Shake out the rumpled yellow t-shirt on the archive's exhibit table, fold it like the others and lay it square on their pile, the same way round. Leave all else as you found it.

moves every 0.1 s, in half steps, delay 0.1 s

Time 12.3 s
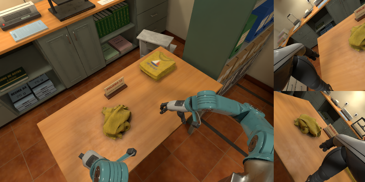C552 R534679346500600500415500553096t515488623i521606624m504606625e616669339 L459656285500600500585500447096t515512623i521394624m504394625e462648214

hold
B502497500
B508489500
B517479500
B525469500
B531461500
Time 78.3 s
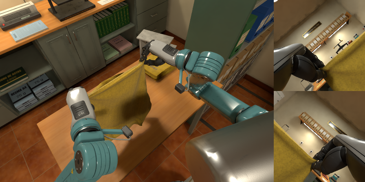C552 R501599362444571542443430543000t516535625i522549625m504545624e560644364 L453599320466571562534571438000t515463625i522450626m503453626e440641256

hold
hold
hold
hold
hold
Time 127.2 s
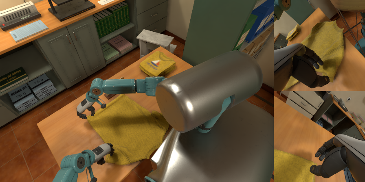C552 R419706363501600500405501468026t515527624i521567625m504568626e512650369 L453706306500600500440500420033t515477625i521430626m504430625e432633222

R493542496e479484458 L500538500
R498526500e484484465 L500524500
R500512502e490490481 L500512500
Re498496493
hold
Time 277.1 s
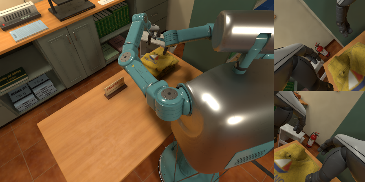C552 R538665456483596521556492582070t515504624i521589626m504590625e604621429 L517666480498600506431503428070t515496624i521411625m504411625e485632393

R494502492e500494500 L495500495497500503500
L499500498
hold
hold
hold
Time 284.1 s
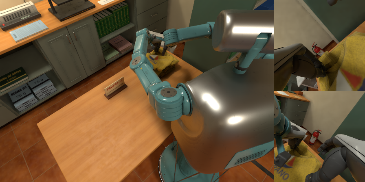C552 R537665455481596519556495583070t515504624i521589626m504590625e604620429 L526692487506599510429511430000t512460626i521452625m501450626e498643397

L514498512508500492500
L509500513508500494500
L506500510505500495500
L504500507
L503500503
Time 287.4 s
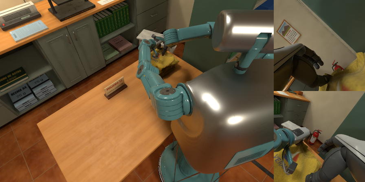C552 R537665455481596519556495583070t515504624i521589626m504590625e604620429 L538691499533583545442556441030t515476624i521431625m504431625e506654395

L505492503505498497500
L502488500500500500500
L499480498495500503500
L495472495493502504500e470494497
L492464490490502508500e462486497
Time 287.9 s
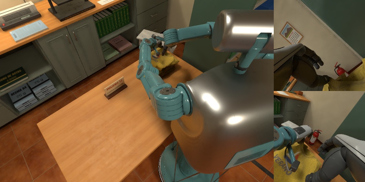C552 R537665455481596519556495583070t515504624i521589626m504590625e604620429 L539687499533583545442556440030t515476624i521431625m504431625e503654395

L489460485487502509500e459476498
L486458480485502513500e461468499
R500500498 L479462476482502516500e463466499
L474466473479502518500
L470468472480502516500
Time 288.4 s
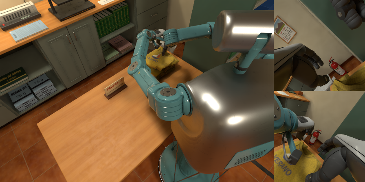C552 R537665454481596519556495583070t515504624i521589626m504590625e604620429 L534677494523592532435539434030t515476624i521431625m504431625e493646394

L470472470482502516500
R500500500 L472478471482502516500
L472478473482502514500
L472478473484502515500
L470480470484500515500
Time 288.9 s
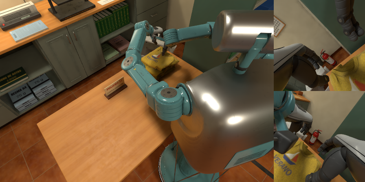C552 R537665454481596519556495583070t515504624i521589626m504590625e604620429 L525671486510598517430519431030t515476624i521431625m504431625e487639394

L471484468486500515500
L474488473487500511500
L476492478489500510500
L483496484492500506500
L490498489495500505500
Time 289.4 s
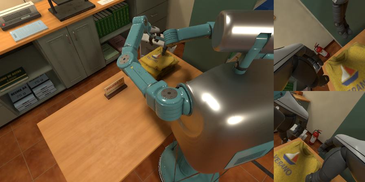C552 R537665454481596519556495583070t515504624i521589626m504590625e604620429 L519669479500600507429505429030t515476624i521431625m504431625e483635392

hold
hold
L500500500
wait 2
L499502496502500499500t500503500i500496500m500496500
L496502491503500497500
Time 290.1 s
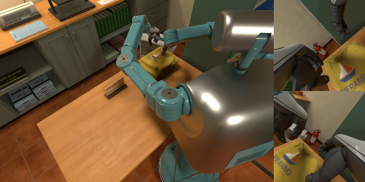C552 R537665454481596519556495583070t515504624i521589626m504590625e604620429 L518668478499600506429504429030t515476624i521431625m504431625e483635392

L493504486503500495500i500497500m500497500
L492506484506500493500
L491510475506500491500t500501500
L489510471509498490500
L487512468509498488500e455524454
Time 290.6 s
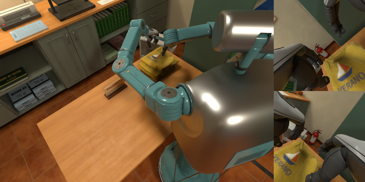C552 R537665454481596519556495583070t515504624i521589626m504590625e604620429 L516670474505599511430511429037t515479624i521427626m504427625e475640385

L486514466512498486500
L486518464512500484500
L488520464512500484500
L489524467510498484500
L489526469512498484500
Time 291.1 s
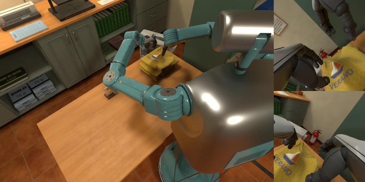C552 R537665454481596519556495583070t515504624i521589626m504590625e604620430 L514674465517596521433527430037t515479624i521427626m504427625e465648372

L489528469512498486500
L489530469512500486500
L491534469512500486500
L495536470512498486500
L496538472513498489500
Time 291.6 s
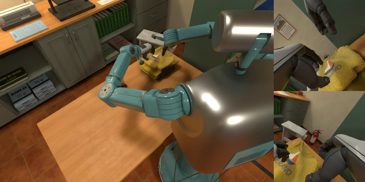C552 R537665454481596519556495583070t515504624i521589626m504590625e604620430 L511682457528591532439542433037t515479624i521427626m504427625e461656358

L497538477513498489500
L499538485511498488500
L501536494509498490500
L506534501
L507530504
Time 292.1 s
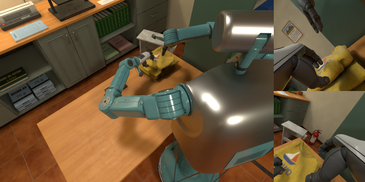C552 R537665454481596519556495583070t515504624i521589626m504590625e604620430 L511691454536584541445554437037t515479624i521427626m504427625e463664351

L509524506
L511518505
L509514504
L505510505
L503508503
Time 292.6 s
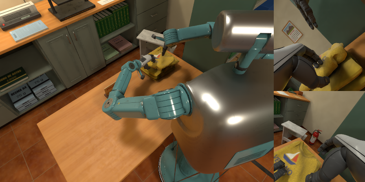C552 R537665454481596519556495583070t515504624i521589626m504590625e604620429 L514696455536584541445554437036t515478624i521427626m504427625e465667352

L501506502
hold
Lt500502501
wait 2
Lt499503500
Lt499501500i500501500
Lt500495500i500506500m500505500
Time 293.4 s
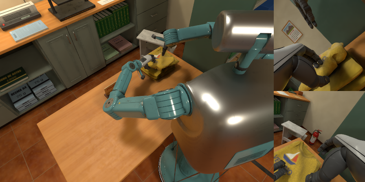C552 R537665454481596519556495583070t515504624i521589626m504590625e604620429 L514696455536584541445554437036t515478624i521427626m504427625e465667353

Lt500496500
Lt500495500i500506500m500505500
Lt500496500i500506500m500505500
Lt500496500i500506500m500505500
Lt500496500i500506500m500505500
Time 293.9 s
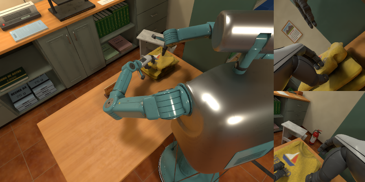C552 R537665454481596519556495583070t515504624i521589626m504590625e604620429 L514697455536584541445554437021t515472624i521436626m504435625e466667353

Lt500496500i500506500m500505500
Lt500496500i500506500m500505500
Lt500495500i500506500m500505500
Lt500495500i500507500m500505500
Lt500495500i500507499m500505500
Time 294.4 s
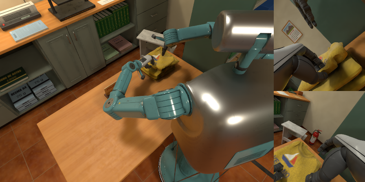C552 R537665454481596519556495583070t515504624i521589626m504590625e604620429 L514697455536584541445554437008t516466625i521444626m504442626e466667353

Lt500495500i500508499m500505500
Lt500494500i500507498m500506500
Lt500493499m500506499
Lt500497499m500506499
Lt500494498i499503499
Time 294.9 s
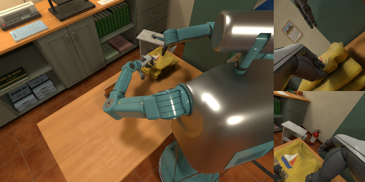C552 R537665454481596519556495583070t515504624i521589626m504590625e604620429 L514697455536584541445554437002t515465626i522448626m504448626e466667353

Lt501482494i498510496m500505497
Lt503471489i497517493m501508495
Lt504465484i497522489m501510493
Lm501510494
Lt504466484i495520490m500511494
hold
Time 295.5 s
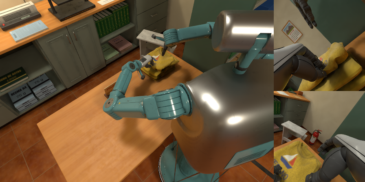C552 R537665454481596519556495583070t515504624i521589626m504590625e604620429 L514697455536584541445554437000t514462625i522450626m505448625e465667353

hold
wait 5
L499498498
L497494495
L493490494
L491486494
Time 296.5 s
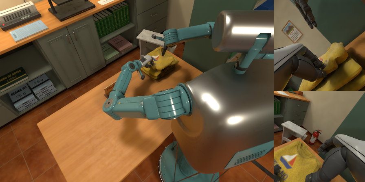C552 R537665454481596519556495583070t515504624i521589626m504590625e604620429 L513696455536584541445554437000t514462625i522450626m504448625e465666352

L491484494
L492484492
L494488492
L495492495e491490496
hold
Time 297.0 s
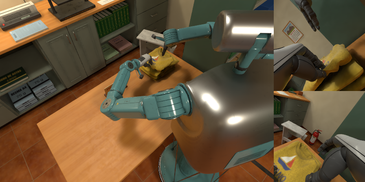C552 R537665454481596519556495583070t515504624i521589626m504590625e604620429 L511692453536584541445554437000t514462625i522450626m504448625e462664350

hold
hold
L500492498
L500486498
L500480498
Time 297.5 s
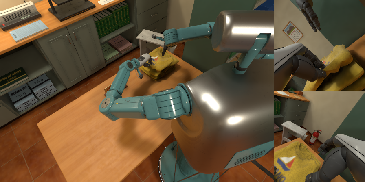C552 R537665454481596519556495583070t515504624i521589626m504590625e604620430 L511691453536584541445554437000t514462625i522450626m504448625e462663350

L499480498
L498480500
L498484500
hold
hold
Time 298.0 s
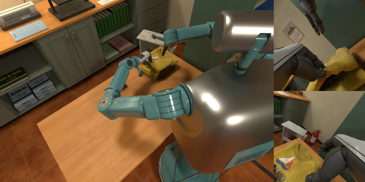C552 R537665454481596519556495583070t515504624i521589626m504590625e604620430 L511687452536584541445554437000t514462625i522450626m504449625e460661350

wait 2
L500506500
L500512500
L500522502
L500528502
L500530502500500498500
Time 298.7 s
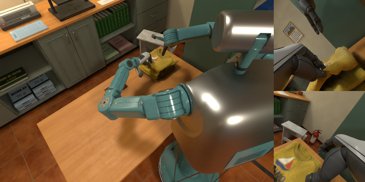C552 R537665454481596519556495583070t515504624i521589626m504590625e604620430 L511690452536584541445554437000t514462625i522450626m504449625e462663350

L502528500
L502526500
L500518500
L500510500
hold
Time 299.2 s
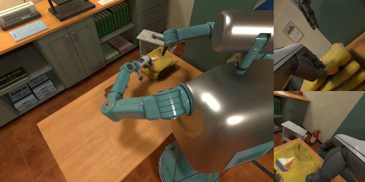C552 R537665454481596519556495583070t515504624i521589626m504590625e604620430 L511696453537584541445555437000t514462625i522450626m504449625e464667350

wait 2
Lt505470487i497518492m501508496
Lt503487494i499503497m501498498
Lt502506499i499488501m501488500
Lt501514499i499483500m500483500
Lt501517500i499482499m500484500
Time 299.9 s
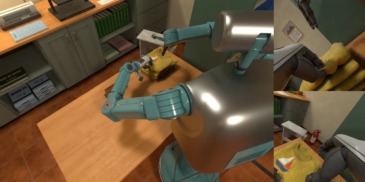C552 R537665454481596519556495583070t515504624i521589626m504590625e604620430 L511696453536584541445555437011t515465624i521441626m504439625e464667350

Lt500512500i500488499m500491500
Lt500504500i500496499m500497500
hold
Lt500500501
Li500501501
L500498498
Lm500501500
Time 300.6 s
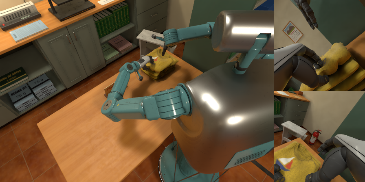C552 R537665454481596519556495583070t515504624i521589626m504590625e604620430 L511696452536584541445555437031t515476625i521431626m504430625e464666350

L500498498
L500498498
hold
hold
L497494497
L492484492
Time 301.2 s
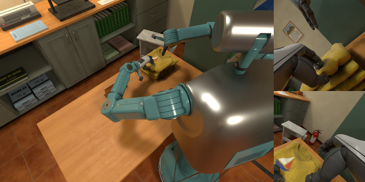C552 R537665454481596519556495583070t515504624i521589626m504590625e604620430 L511696452536584541445555437030t515476625i521431626m504431625e463666349

L484468482500500502500
L477454476
L476446472e469460476
L480444473
L484442473
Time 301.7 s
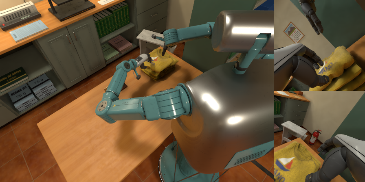C552 R537665454481596519556495583070t515504624i521589626m504590625e604620429 L506685447536584541445554437030t515476625i521431626m504431625e457658343

L485438476
L489440479
L490444481
L493458486
L496476491
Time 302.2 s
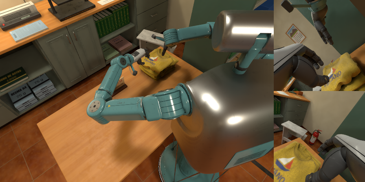C552 R537665454481596519556495583070t515504624i521589626m504590625e604620429 L503670441536584541445554437030t515476625i521431626m504431625e452650339

L499490496
hold
L500498500
hold
hold
L501498494t500504500i500495500m500495501
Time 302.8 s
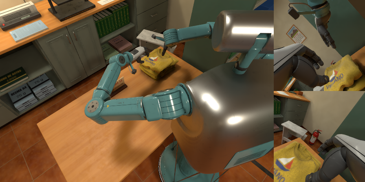C552 R537665454481596519556495583070t515504624i521589626m504590625e604620429 L503668440536584541445554437030t515476625i521431626m504431625e452650338

L505496487t500510500i500489500m500489501
L508490477t500515499i500484499m500484500
L511484472t500518500i500482500m500483500
L512482468t500519500i500482500m500482500
L514484468t500518500i500482500m500482500
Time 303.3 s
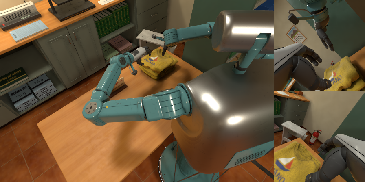C552 R537665454481596519556495583070t515504624i521589626m504590625e604620429 L505665435536584541445554437065t515493625i521412626m504413626e450646334

L510486474t501515498i500488499m500483499
L507490481t501510498i500492498m500489499
Li500496499
L501498496
hold
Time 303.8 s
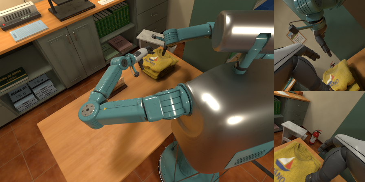C552 R537665454481596519556495583070t515504624i521589626m504590625e604620429 L507663430536584541445554437096t516511623i521398626m504394625e449643330

hold
hold
hold
B496499500
B486499500
B471498500
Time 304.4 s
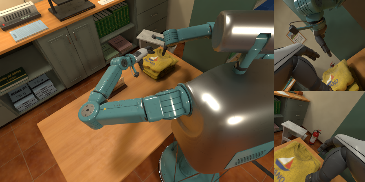C552 R538666453481597518556495583070t515504624i521589626m504590625e605620427 L507663428536584540445554437096t516512623i521396625m504394625e450643328

B458497500
B448495500
B442495500
B441495501
B443496501
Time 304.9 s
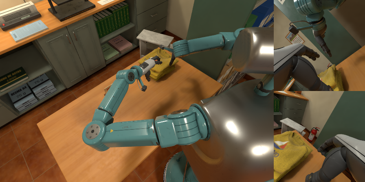C552 R549665423481596519556495583070t515504624i521589626m504590625e615620401 L518663398536584541445554437096t516512623i521396625m504394625e460643302

B449496500
B458496500
B470497500
B484499500
hold
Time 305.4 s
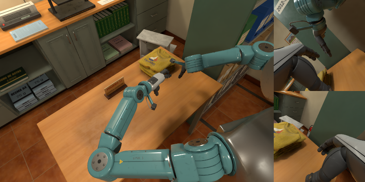C552 R555665406481596519556495583070t515504624i521589626m504590625e622620382 L525662382536584541445554437096t516512623i521396625m504394625e467643282

hold
hold
hold
hold
hold
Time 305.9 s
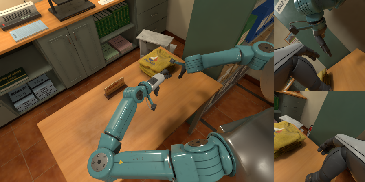C552 R555665407481596519556495583070t515504624i521589626m504590625e622620382 L524663383536584541445554437096t516512623i521396625m504394625e467643283

hold
hold
hold
hold
hold
hold
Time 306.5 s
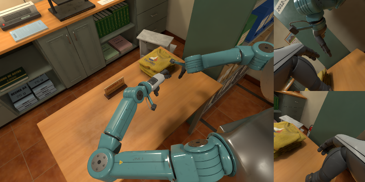C552 R555665407481596519556495583070t515504624i521589626m504590625e622620382 L524663383536584541445554437096t516512623i521396625m504394625e467643283

hold
hold
hold
hold
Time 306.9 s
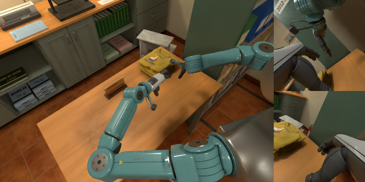C552 R555665407481596519556495583070t515504624i521589626m504590625e622620382 L524663383536584541445554437096t516512623i521396625m504394625e467643283

hold
hold
hold
hold
hold
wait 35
done
